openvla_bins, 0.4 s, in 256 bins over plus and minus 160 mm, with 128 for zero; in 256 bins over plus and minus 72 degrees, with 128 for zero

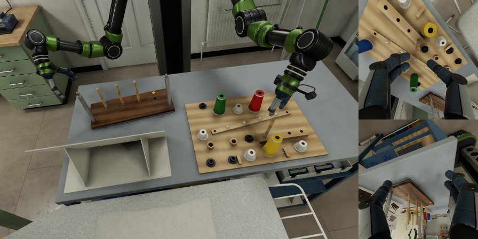R -543 -161 1044, 45 58 68, 12 -79 60, 110, tips 0 -65 146, 12 62 147, -12 63 147. L 348 -41 768, 3 59 81, -68 60 -41, 34, tips 0 26 145, 12 -25 147, -12 -25 147. Base. Camera 813, -4 -60 -80

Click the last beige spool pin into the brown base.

128 128 128 128 128 128 223 128 128 128 128 128 128 128 128 128 133 160 166 128 128 128 70 128 128 128 128 128 128 128 128 128 128 128 128
